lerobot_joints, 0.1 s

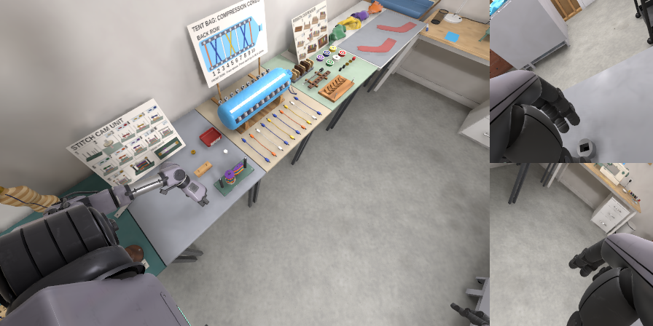R joints -8 58 125 41 -69 32, 455 -425 329, 0 0 -100, 100 0 0, 96, tips 15 -12 123, 26 105 124, 5 106 125, -16 106 122, -40 102 103. L joints -28 42 99 79 -61 -87, 227 388 38, 0 0 -100, -24 97 0, 37, tips 15 -21 125, 23 -73 125, 5 -73 125, -11 -40 66, -27 -38 59. Torso joints 802. Base. Head 45 62. Camera 205 45 916, 33 33 -88, 71 -71 0
{"right_j1.pos": -7.7, "right_j2.pos": 58.5, "right_j3.pos": 125.0, "right_j4.pos": 40.5, "right_j5.pos": -68.7, "right_j6.pos": 31.6, "right_grip.pos": 100, "right_thumb_x.pos": 15.0, "right_thumb_y.pos": -12.0, "right_thumb_z.pos": 123.1, "right_index_x.pos": 25.9, "right_index_y.pos": 105.4, "right_index_z.pos": 124.4, "right_middle_x.pos": 5.0, "right_middle_y.pos": 106.2, "right_middle_z.pos": 125.3, "right_ring_x.pos": -16.1, "right_ring_y.pos": 106.2, "right_ring_z.pos": 121.7, "right_little_x.pos": -39.7, "right_little_y.pos": 102.0, "right_little_z.pos": 103.2, "left_j1.pos": -28.1, "left_j2.pos": 42.3, "left_j3.pos": 98.9, "left_j4.pos": 79.5, "left_j5.pos": -60.9, "left_j6.pos": -87.1, "left_grip.pos": 39, "left_thumb_x.pos": 14.8, "left_thumb_y.pos": -20.8, "left_thumb_z.pos": 124.5, "left_index_x.pos": 22.8, "left_index_y.pos": -72.8, "left_index_z.pos": 125.1, "left_middle_x.pos": 5.0, "left_middle_y.pos": -73.1, "left_middle_z.pos": 125.2, "left_ring_x.pos": -11.3, "left_ring_y.pos": -40.0, "left_ring_z.pos": 65.6, "left_little_x.pos": -27.1, "left_little_y.pos": -37.9, "left_little_z.pos": 59.0, "t1.pos": 801.6, "forward.pos": 0.0, "left.pos": 0.0, "turn_left.pos": 0.0, "pan.pos": 45.0, "tilt.pos": 62.1}

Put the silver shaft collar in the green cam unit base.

{"right_j1.pos": -7.7, "right_j2.pos": 58.4, "right_j3.pos": 125.0, "right_j4.pos": 40.5, "right_j5.pos": -68.7, "right_j6.pos": 31.6, "right_grip.pos": 100, "right_thumb_x.pos": 15.0, "right_thumb_y.pos": -11.9, "right_thumb_z.pos": 123.1, "right_index_x.pos": 25.9, "right_index_y.pos": 105.4, "right_index_z.pos": 124.4, "right_middle_x.pos": 5.0, "right_middle_y.pos": 106.2, "right_middle_z.pos": 125.3, "right_ring_x.pos": -16.1, "right_ring_y.pos": 106.2, "right_ring_z.pos": 121.8, "right_little_x.pos": -39.7, "right_little_y.pos": 102.0, "right_little_z.pos": 103.2, "left_j1.pos": -26.4, "left_j2.pos": 40.0, "left_j3.pos": 96.0, "left_j4.pos": 78.4, "left_j5.pos": -62.0, "left_j6.pos": -89.2, "left_grip.pos": 38, "left_thumb_x.pos": 14.9, "left_thumb_y.pos": -21.4, "left_thumb_z.pos": 124.5, "left_index_x.pos": 22.7, "left_index_y.pos": -72.9, "left_index_z.pos": 125.1, "left_middle_x.pos": 5.0, "left_middle_y.pos": -72.5, "left_middle_z.pos": 125.1, "left_ring_x.pos": -11.5, "left_ring_y.pos": -40.0, "left_ring_z.pos": 65.2, "left_little_x.pos": -27.4, "left_little_y.pos": -38.0, "left_little_z.pos": 58.5, "t1.pos": 801.6, "forward.pos": 0.2, "left.pos": 0.0, "turn_left.pos": 0.0, "pan.pos": 45.2, "tilt.pos": 61.9}
